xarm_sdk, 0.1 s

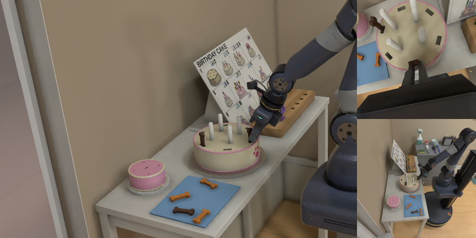R 357 16 941, 45 0 -89, -1 -100 -1, 12. Base. Camera -323 1450 1740, 50 -76 -41, -85 -51 -11
arm.set_servo_cartesian([357.2, 15.9, 941.4, -179.6, -26.9, -0.7])
arm.set_gripper_position(96)
base.move(0.0, 0.0, 0.0)

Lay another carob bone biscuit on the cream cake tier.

arm.set_servo_cartesian([358.0, 15.8, 941.3, -179.6, -26.9, -0.7])
arm.set_gripper_position(166)
base.move(0.0, -0.1, 0.0)
